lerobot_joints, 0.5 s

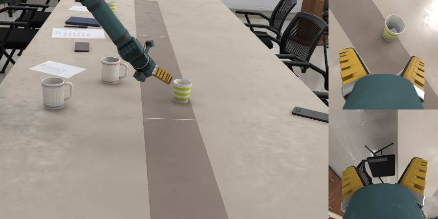R joints -41 47 -10 74 -10 71 37, 551 112 353, 0 0 -100, 0 100 0, 87. L joints 64 42 -26 84 -71 26 -50, 50 836 119, -50 53 -69, 65 75 10, 87. Torso joints 105. Camera 1628 706 689, -91 10 -40, 7 99 7
{"right_j1.pos": -40.6, "right_j2.pos": 46.7, "right_j3.pos": -9.9, "right_j4.pos": 74.2, "right_j5.pos": -10.0, "right_j6.pos": 70.9, "right_j7.pos": 37.2, "right_grip.pos": 100, "left_j1.pos": 63.9, "left_j2.pos": 42.4, "left_j3.pos": -26.4, "left_j4.pos": 84.4, "left_j5.pos": -71.3, "left_j6.pos": 25.6, "left_j7.pos": -49.8, "left_grip.pos": 100, "t1.pos": 105.4}

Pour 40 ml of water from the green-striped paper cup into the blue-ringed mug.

{"right_j1.pos": -40.6, "right_j2.pos": 46.7, "right_j3.pos": -9.9, "right_j4.pos": 74.2, "right_j5.pos": -10.0, "right_j6.pos": 71.0, "right_j7.pos": 37.3, "right_grip.pos": 100, "left_j1.pos": 59.2, "left_j2.pos": 55.1, "left_j3.pos": -40.7, "left_j4.pos": 78.5, "left_j5.pos": -93.9, "left_j6.pos": 20.8, "left_j7.pos": -27.0, "left_grip.pos": 100, "t1.pos": 105.4}
